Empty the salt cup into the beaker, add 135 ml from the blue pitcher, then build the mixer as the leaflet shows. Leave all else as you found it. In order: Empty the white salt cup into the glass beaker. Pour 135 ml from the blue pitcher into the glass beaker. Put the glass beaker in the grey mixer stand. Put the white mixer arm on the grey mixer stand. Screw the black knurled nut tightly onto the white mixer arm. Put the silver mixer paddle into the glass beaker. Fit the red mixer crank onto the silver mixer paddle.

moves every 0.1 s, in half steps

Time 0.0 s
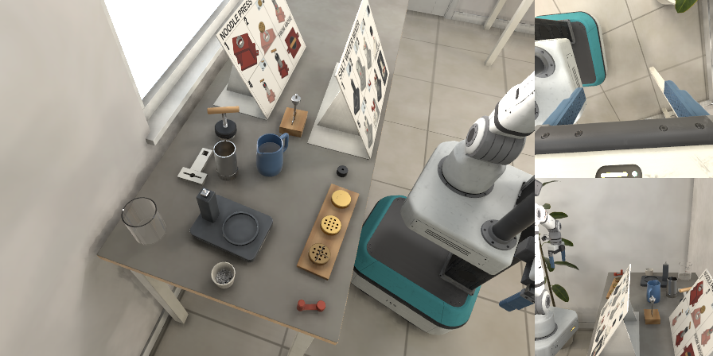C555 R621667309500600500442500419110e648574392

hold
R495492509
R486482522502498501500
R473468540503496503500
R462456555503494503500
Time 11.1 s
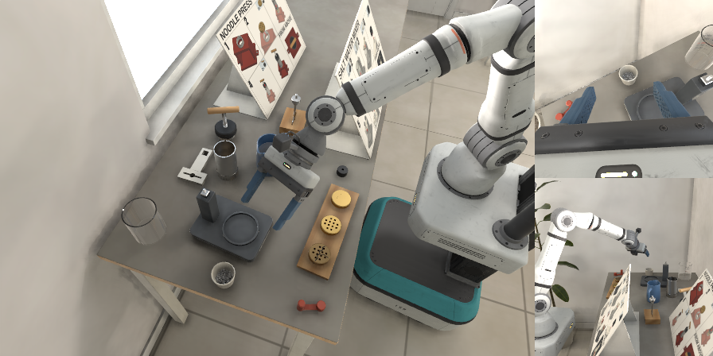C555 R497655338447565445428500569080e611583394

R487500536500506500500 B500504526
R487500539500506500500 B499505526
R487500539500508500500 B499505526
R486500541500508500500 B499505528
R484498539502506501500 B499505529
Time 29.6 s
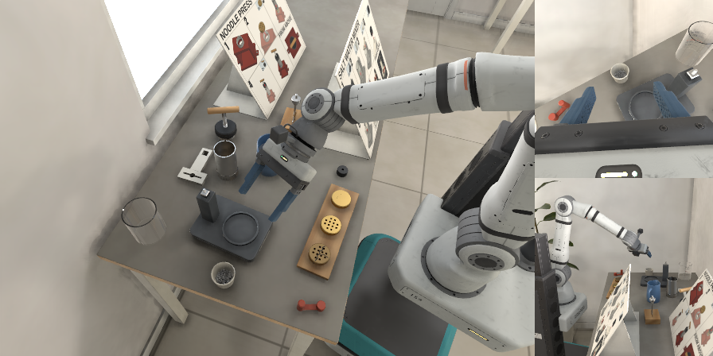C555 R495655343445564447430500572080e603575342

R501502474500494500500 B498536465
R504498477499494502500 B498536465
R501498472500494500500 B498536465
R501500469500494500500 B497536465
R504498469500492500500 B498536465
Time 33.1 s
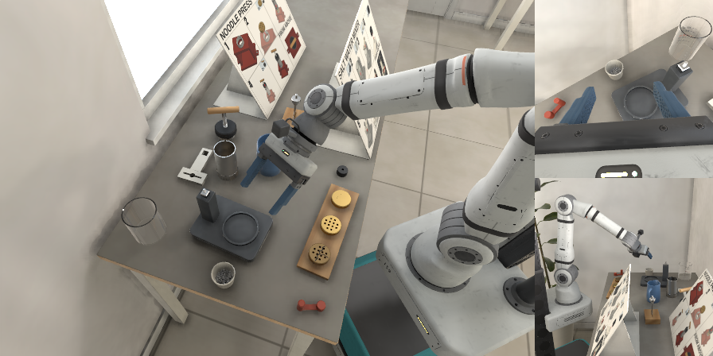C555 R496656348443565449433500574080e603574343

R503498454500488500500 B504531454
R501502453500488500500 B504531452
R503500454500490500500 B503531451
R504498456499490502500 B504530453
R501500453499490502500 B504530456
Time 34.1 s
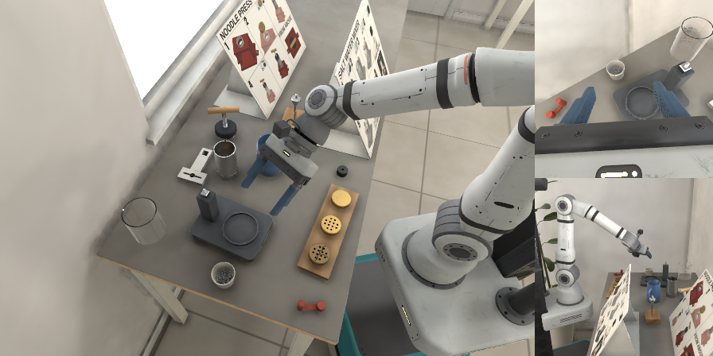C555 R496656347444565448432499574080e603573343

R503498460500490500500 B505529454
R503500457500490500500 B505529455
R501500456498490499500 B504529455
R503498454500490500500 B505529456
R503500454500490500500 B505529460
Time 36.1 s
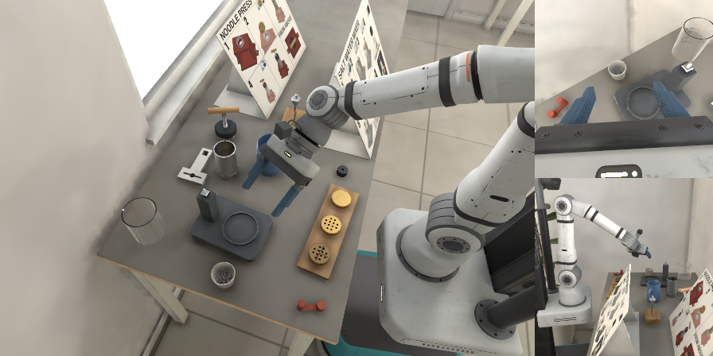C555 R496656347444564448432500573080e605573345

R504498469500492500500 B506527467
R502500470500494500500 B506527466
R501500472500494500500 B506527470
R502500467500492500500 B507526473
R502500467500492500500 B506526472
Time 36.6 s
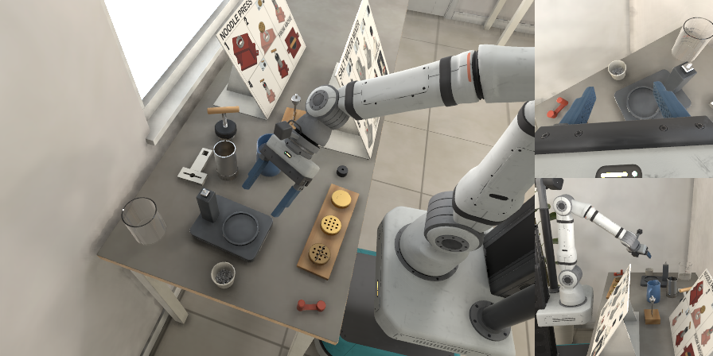C555 R496655346444564448432499573080e605573346

R502500470500494500500 B506526471
R503498473500494500500 B506526473
R501500474498494499500 B505526473
R501500477498494499500 B504526472
R503500479500494500500 B504526475
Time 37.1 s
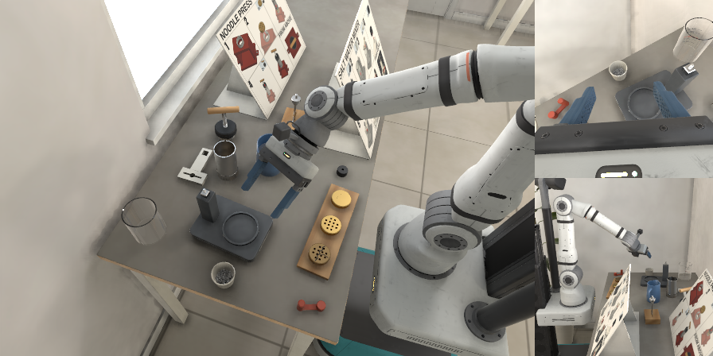C555 R496655346444565448432500573080e605573346

R500500476500494500500 B504526477
R501500474500494500500 B504526477
R503500479 B504526477
R500500482500496500500 B503526478
R503498481499494502500 B502526478
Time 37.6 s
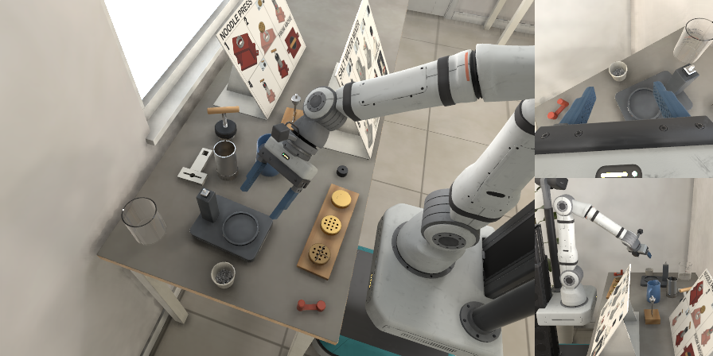C555 R495656345444565448431500573080e605573347

R502500483 B502525481
R500500482500496500500 B502525483
R502500480500496500500 B502525484
R502500483500496500500 B501525485
R502500486500496500500 B501525485
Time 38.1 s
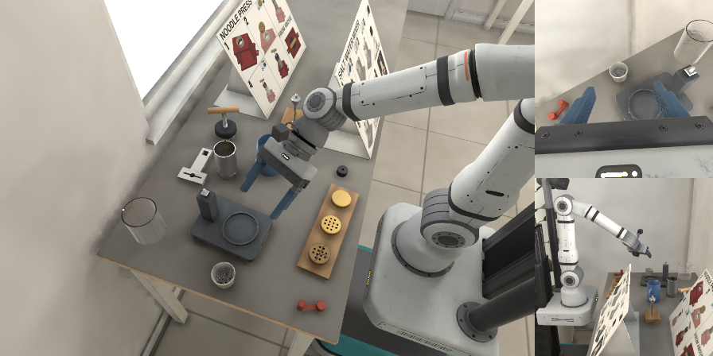C555 R495656345444564447431500573080e605573347

R501500487500496500500 B501525488
R501500487500496500500 B501525489
R501500487 B500525489
R501498490500498500500 B500525490
R501500493 B500525493
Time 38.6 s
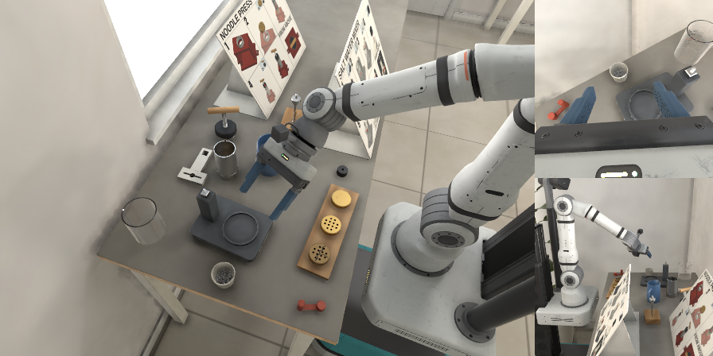C555 R495655344445564447431500572080e605573348

R499500492500498500500
R501500493500498500500 B499524494
R501498496
R503500497
R501500496500498500500
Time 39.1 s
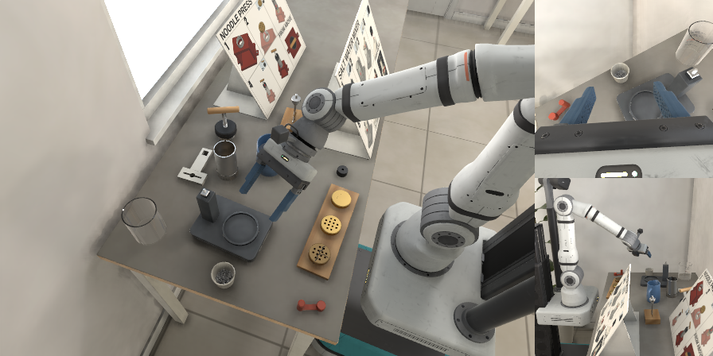C555 R495656344445564447430500572080e605573348

hold
R498500499
R498500499
hold
hold
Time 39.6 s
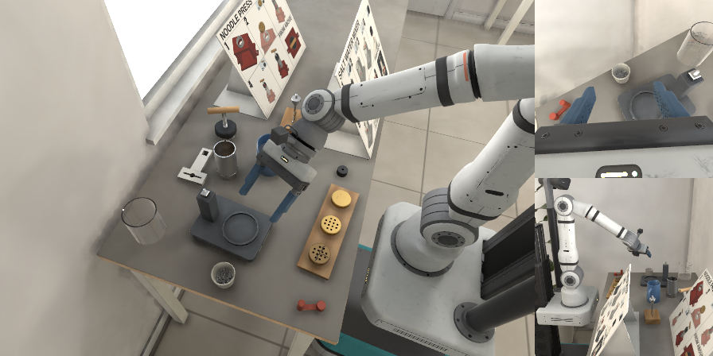C555 R495656343445564446430500571080e605573348

R494510492 B500500500
R486524485
R479540476
R477548472
R474552469
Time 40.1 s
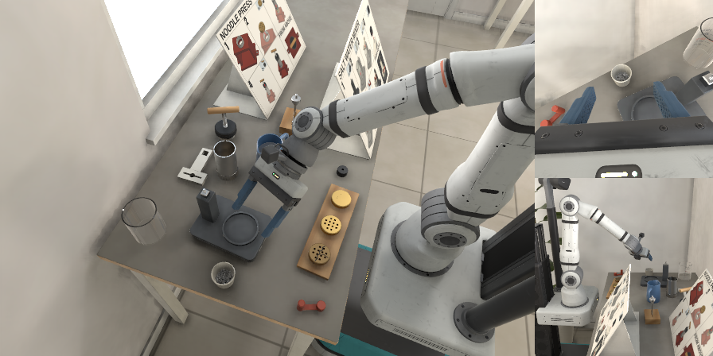C555 R490664338445564446430500571080e598573350

R472552468
R474552466
R472552465
R472552465
R471550466
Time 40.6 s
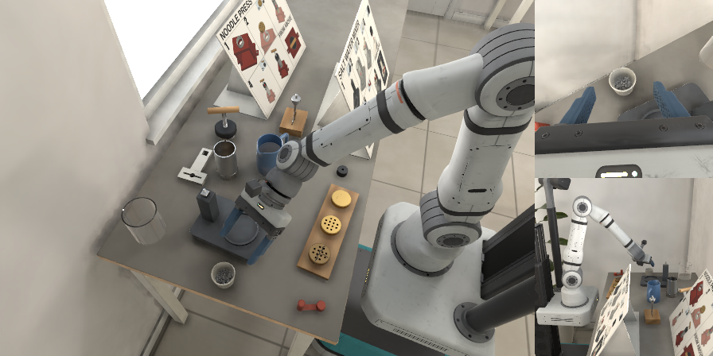C555 R483678329446565446430500571080e583575351

R472550468
R472550468
R474552466
R472552468
R477542475
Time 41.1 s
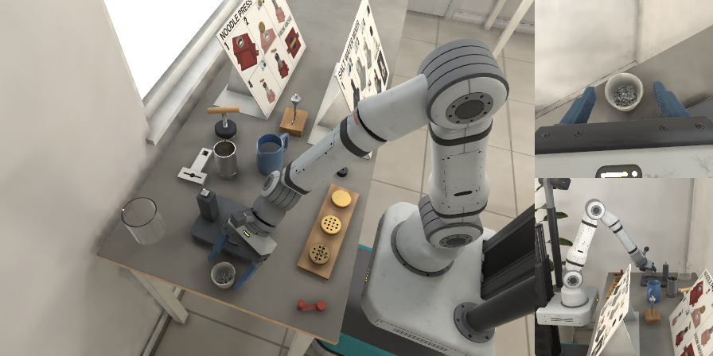C555 R475692320446565446430500571080e567580349

R483528483
R494514492
hold
hold
R500498500
R500498500500500500494
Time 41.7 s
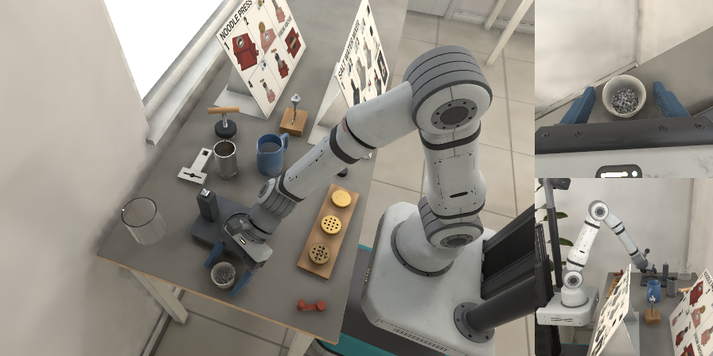C555 R474695318445564446430500571080e562583349

hold
hold
R500500500500500500494
hold
R500500500500500500494
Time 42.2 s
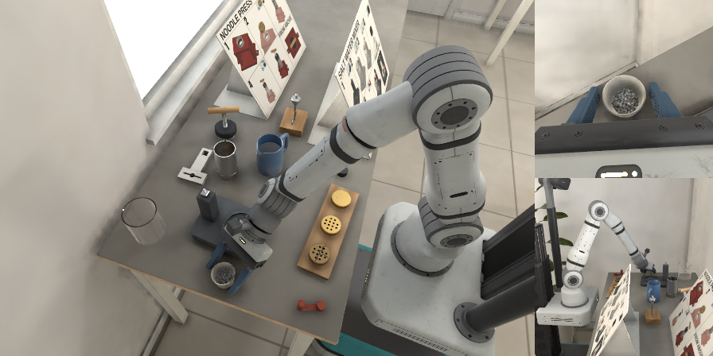C555 R474695318445564446430500571064e562582349

hold
R500500500500500500494
hold
R500500500500500500494
hold
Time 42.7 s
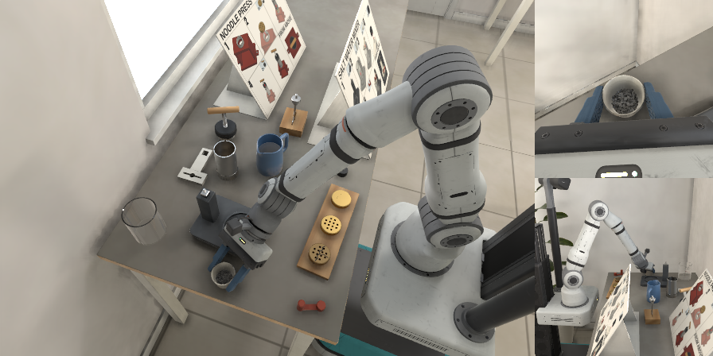C555 R474695318445564446430500571053e562582349

R500500500500500500494
hold
R500500500500500500494
hold
hold
R498484499
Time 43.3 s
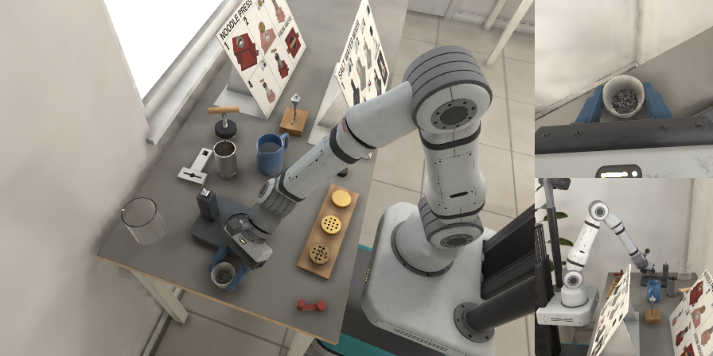C555 R474695318446564446430500571053e562583349

R498468499
R498448499
R496436499500498500500
R490432502501496498500
R483436507503494497500
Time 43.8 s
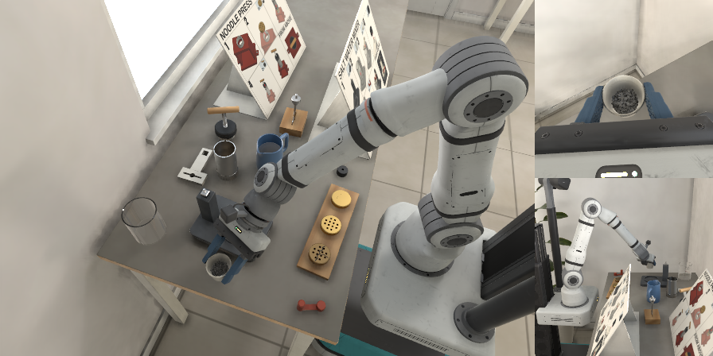C555 R472680318447565446428500570053e571579348

R478440510504490495500
R472444513507486495500
R467452519508482494500
R463460524509478492500
R459468531512478492500
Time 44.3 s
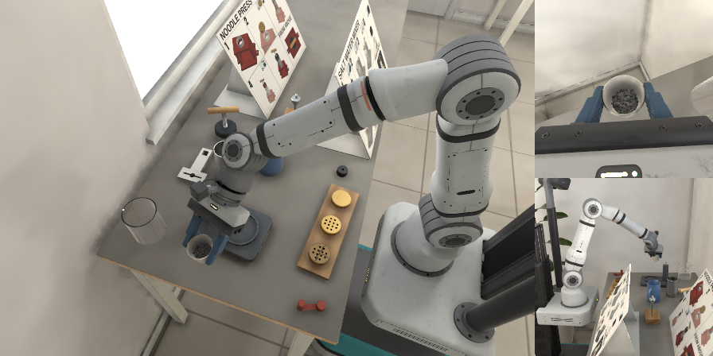C555 R464667323460572443418499558053e570579350

R457472534512478492500
R456478538514480493500
R454486540514480493500
R453492541514480493500
R450496544514480493500
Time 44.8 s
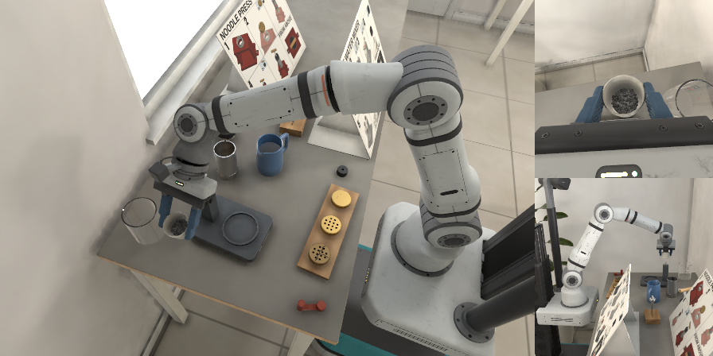C555 R452663334476581447409499541053e556586353

R451500547515480495500
R451500547515480495500
R451502547518482495500
R452504548518482495500
R453502544520482496500
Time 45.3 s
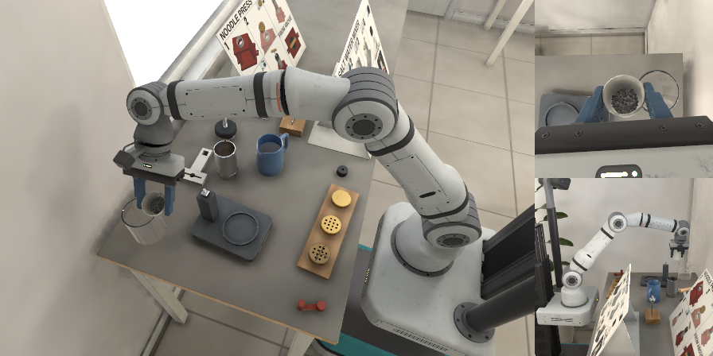C555 R439663347489590457403499524053e539598358

R452502543520482496500
R453502541522482496500
R455504543521484497500
R462502534517486499500
R473502524513490498500
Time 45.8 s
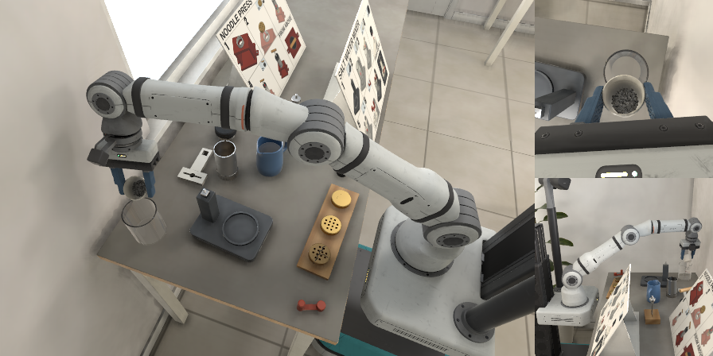C555 R428664357497596472400499509053e522617360

R487500512
hold
hold
hold
hold
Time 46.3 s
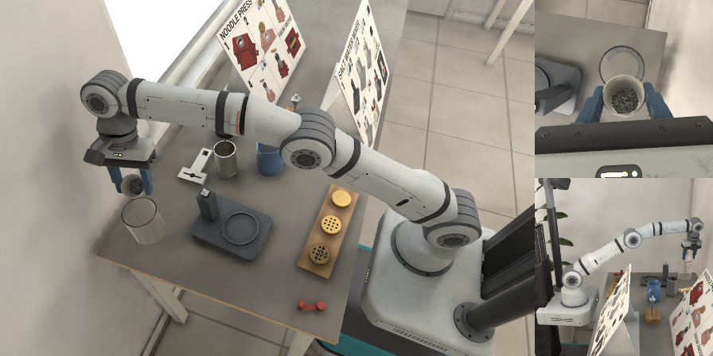C555 R427664358498597474400500508053e519622360

hold
R500498500503498500500
R499502502511494499500
R499504502518488500500
R499504502523486499500
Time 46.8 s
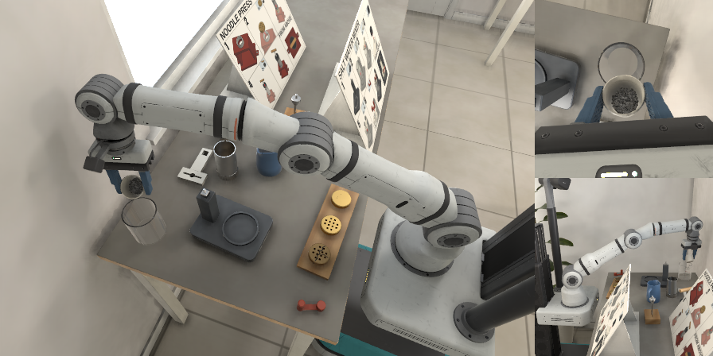C555 R426665358499599483400500502053e518623358

R499504502524484500500
R496508502524484500500
R496506499524484503500
R497504500524486503500
R498502499524486503500
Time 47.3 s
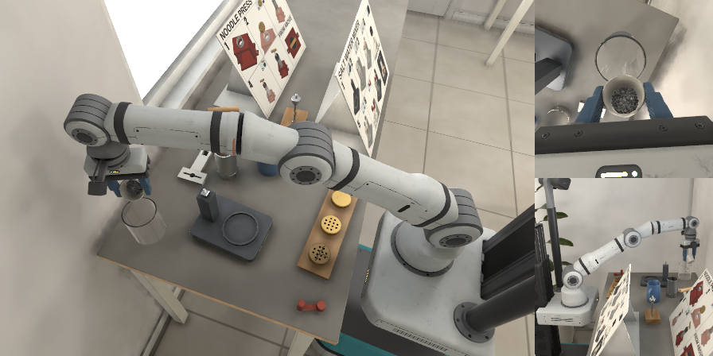C555 R425666358499600505401500489053e518623352

R497502500524484503500
R496502499523486504500
R498502499523492504500
R501502498523496504500
R501502498520498504500
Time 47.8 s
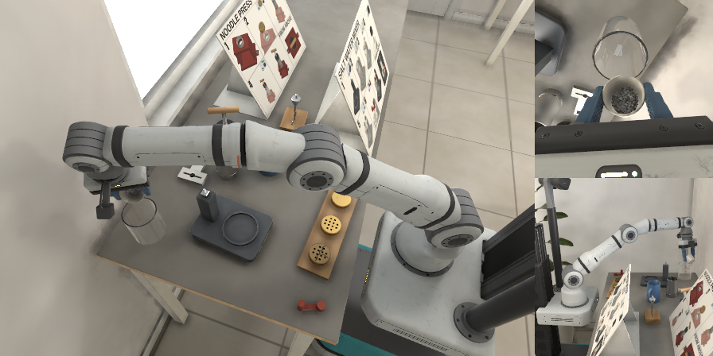C555 R425667358495597525402500480053e521618346

R501500498516500503500
R501500498514500502500
R500500500514500502500
R500500500514500505500
R501500498514500505500
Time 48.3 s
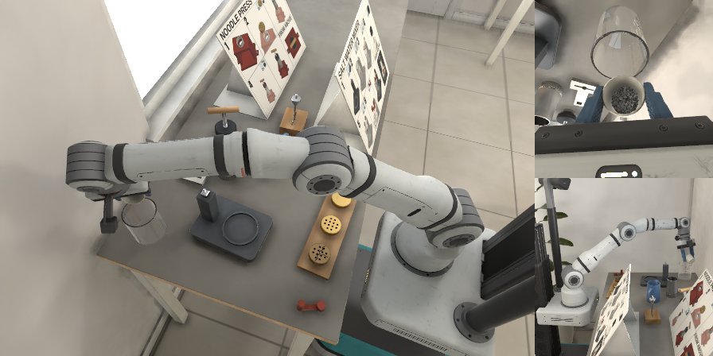C555 R425668358492592538402500480053e522616342

R501500498513500503500
R502500501514500502500
R500500500514500502500
R500498497514500502500
R500500497513502503500
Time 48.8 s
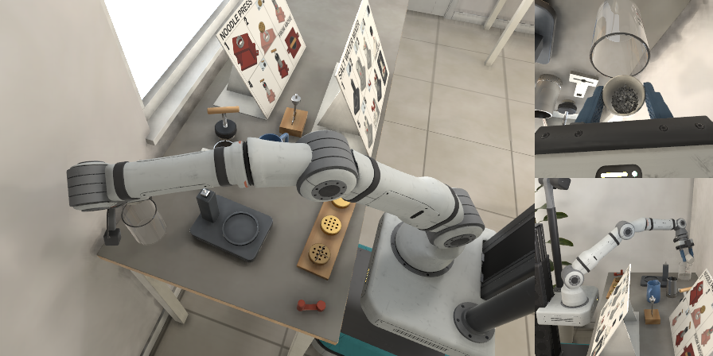C555 R425668358490586549402500480053e523615339

R500500500514500505500
R501500498516500503500
R503498497514500502500
R501500498514500502500
R500500500513500503500
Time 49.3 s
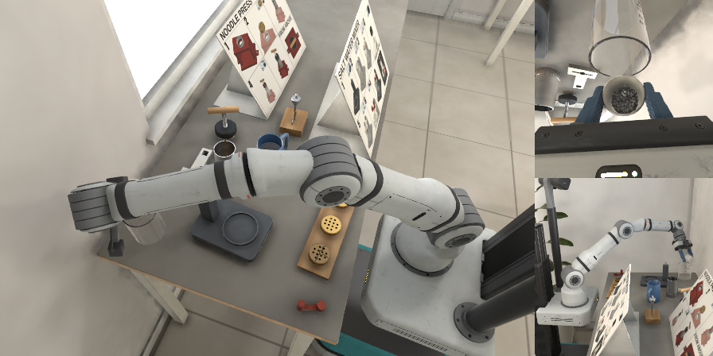C555 R425668358488579560402500480053e524614336

R500500497513500503500
R500500497514500502500
R501498498514500502500
R501498498513500503500
R503496497514500505500
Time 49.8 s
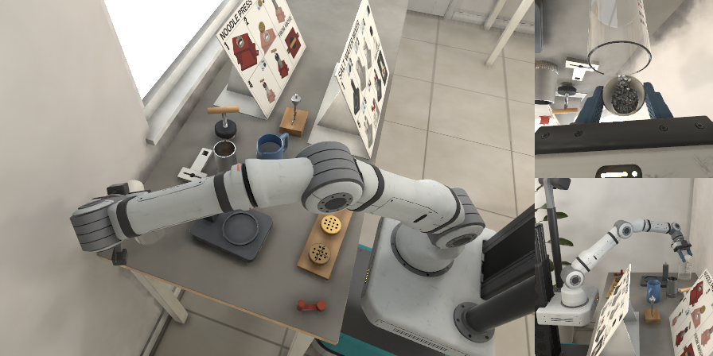C555 R425668357486571569402500480053e524615333

R503496497516500503500
R501498496514500502500
R500498497514500502500
R501498498514500502500
R501498498513500503500
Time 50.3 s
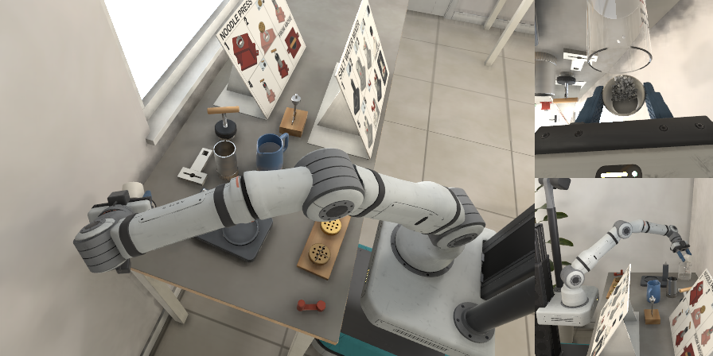C555 R425667356484561578402500480053e524616330

R501498498513500503500
R501498496514500502500
R500500497514500502500
R501500498516500503500
R501498498514500505500
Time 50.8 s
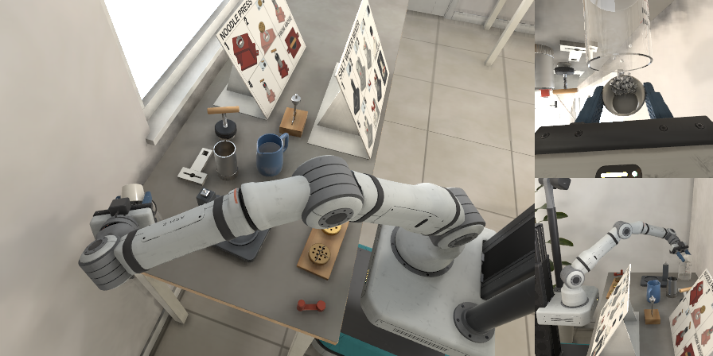C555 R425667356483549585402500480053e524617328

R501496496513500503500
R500496497514500502500
R500498497514500502500
R501500498514500502500
R501498498513500503500
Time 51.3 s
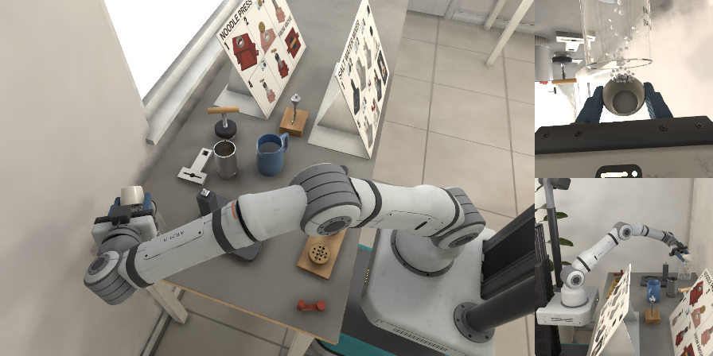C555 R425667355482538591402501480053e523619326

R501498496514500505500
R501498496516500503500
R501500498514500502500
R501500498514500502500
R503500497514500502500
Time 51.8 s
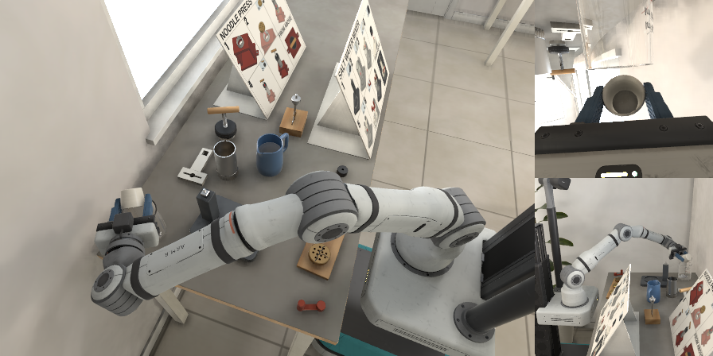C555 R426667354481525595402501480053e522622324

R501498496513500503500
hold
hold
hold
R503496500493502499500
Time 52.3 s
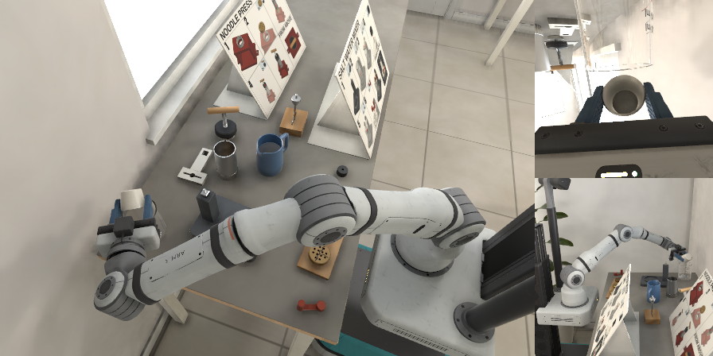C555 R426667354481521596402500480053e521623323

R507492498486504498500
R511486496477506496500
R513484498470506495500
R513484498467506495500
R513482498466508496500
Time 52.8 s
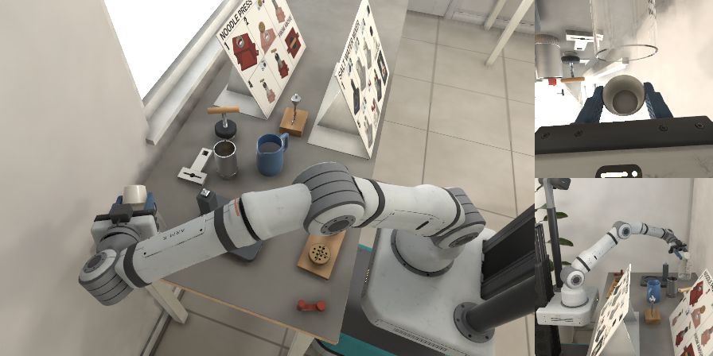C555 R429663353487544589401499485053e524618325

R514482496466508496500
R515484495466508496500
R518488489467510498500
R519492485467510498500
R523496483467512501500
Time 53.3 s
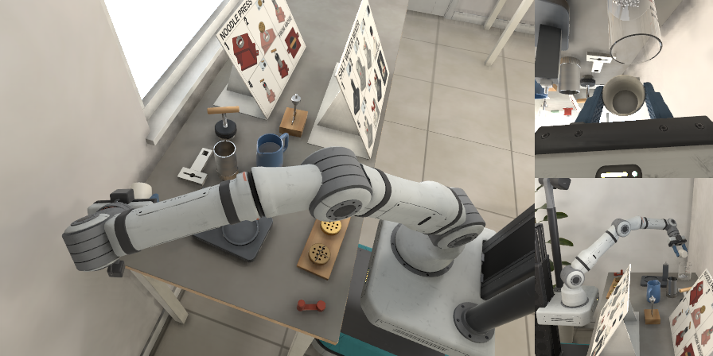C555 R433660351495569572400498494053e526613329

R527500481468516503500
R527502478469516505500
R528502477469516505500
R528500477469516505500
R528502477469516505500
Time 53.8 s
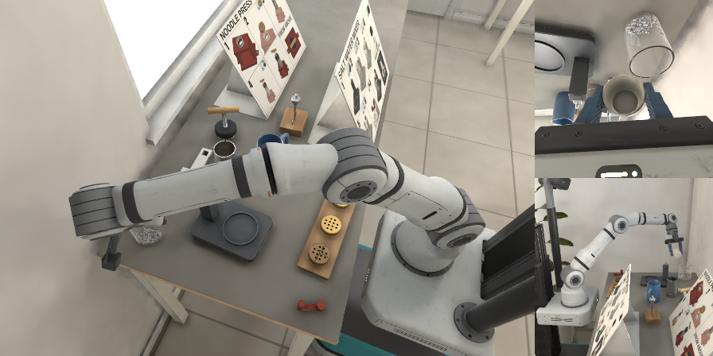C555 R440661345500587550401495510053e531607333

R527500476469516505500
R528500477468516503500
R527500476468514503500
R527500476469516505500
R528500474469516505500
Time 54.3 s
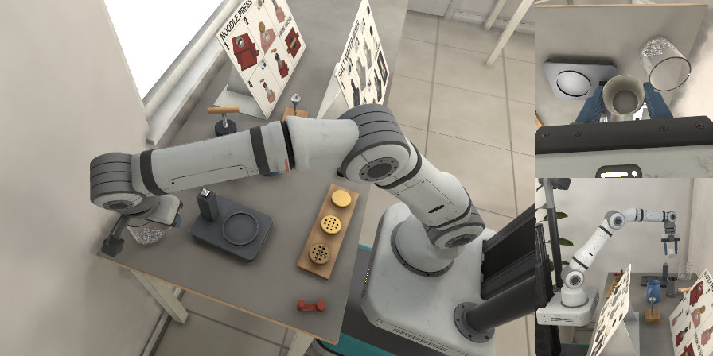C555 R447661338502597523404495526053e538599338

R527498473469516505500
R525498474469514505500
R527500476471514506500
R528504477471514509500
R530506475471514512500
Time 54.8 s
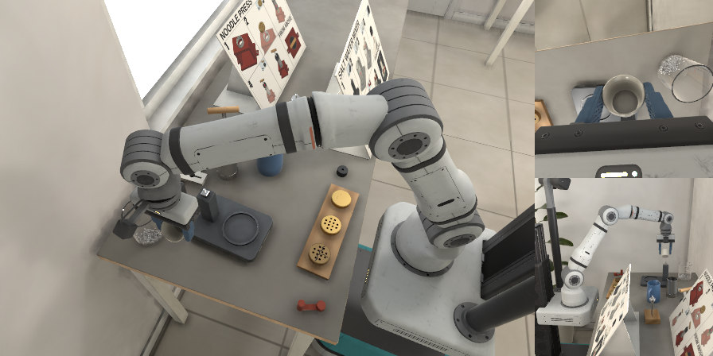C555 R455662332496600496408498539053e547591342

R530508478471516515500
R530508478473514516500
R531510477473514516500
R531510477471514517500
R531510477471514517500
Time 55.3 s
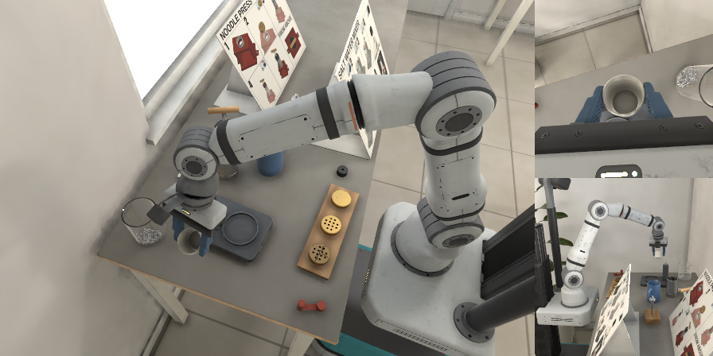C555 R463665325479594472415497552053e562583346

R533508478474514517500
R531508477474514517500
R533508478473514516500
R531510480473514516500
R527514481475512516500
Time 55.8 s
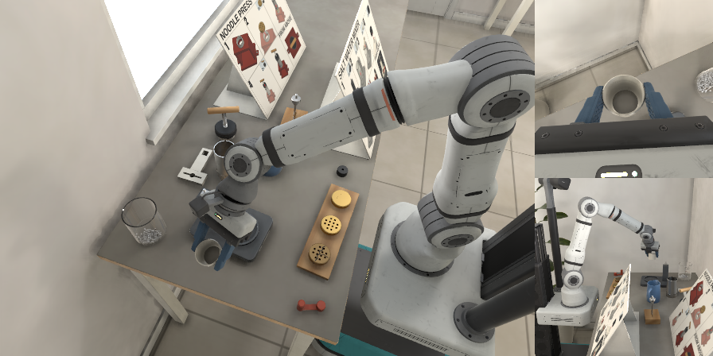C555 R471668320461580455423498563053e575577347

R523524486477512514500
R515538492480510514500
R507554498484508512500
R502566501488508511500
R499570504489508509500
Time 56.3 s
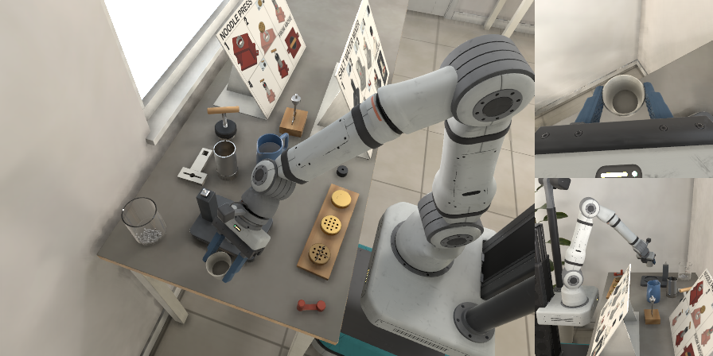C555 R474681318448567447428500570053e574578348

R500568506492506509500
R500556503
R502540501
R501526498
R501518498
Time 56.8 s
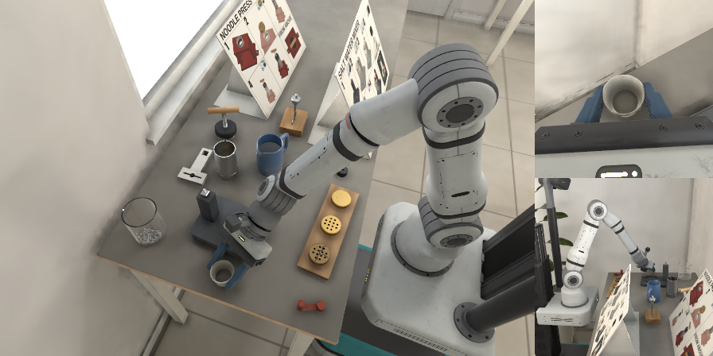C555 R474693319445564447430499571053e564582349

R501512498
R500508500
R500504500
R500502500
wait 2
R500500500500500500515
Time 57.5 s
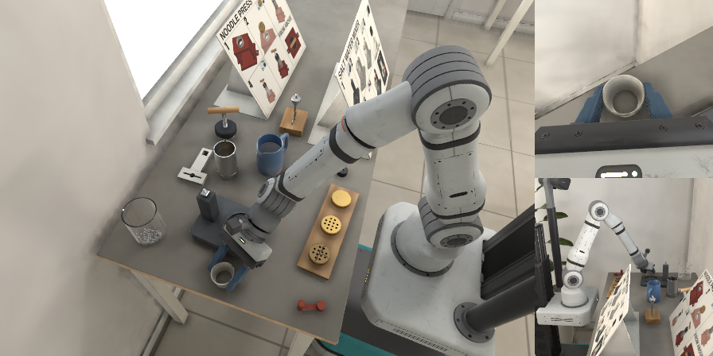C555 R474695319445564446430499571053e562583349

hold
hold
hold
hold
hold
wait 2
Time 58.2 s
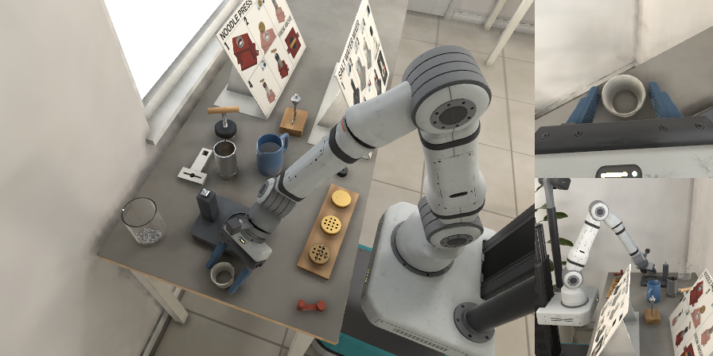C555 R474695319445564446430499571068e562583349

R506484505500500500536
R514468515
R524450527
R529442536501500498500
R531440546504500495500
